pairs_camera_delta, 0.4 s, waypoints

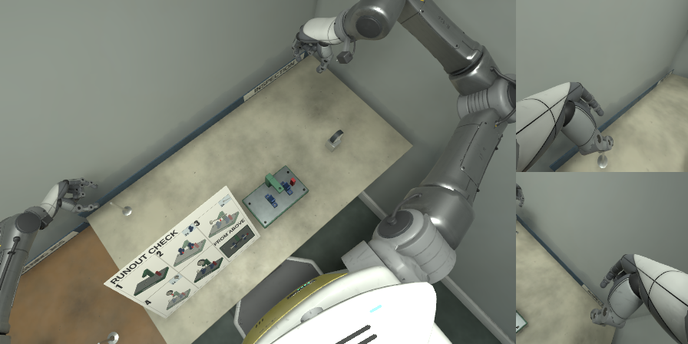R 131 -281 778, 2 32 95, -80 -56 21, 29, tips 13 19 133, 16 82 135, 7 47 80, -11 43 71. L -505 73 929, 57 11 81, 28 91 -32, 28, tips 14 -20 134, 16 -81 135, 7 -47 80, -11 -44 71. Base. Camera 1118, -2 -33 -94

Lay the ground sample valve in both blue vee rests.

R: position x=+0 y=+0 z=+0 grip=-1 thumb thumb_x=+1 thumb_y=+0 thumb_z=+0 index index_x=+0 index_y=+0 index_z=+0 middle middle_x=+0 middle_y=+0 middle_z=+0 ring ring_x=+0 ring_y=+0 ring_z=+0 | L: position x=+2 y=+22 z=+65 rotation rx=-0.1 ry=+0.0 rz=+0.0 grip=+1 thumb thumb_x=+0 thumb_y=+0 thumb_z=+0 index index_x=+0 index_y=+0 index_z=+0 middle middle_x=+0 middle_y=+0 middle_z=+0 ring ring_x=+0 ring_y=+0 ring_z=+0 | base forward=+0 left=+0 turn_left=+0.0
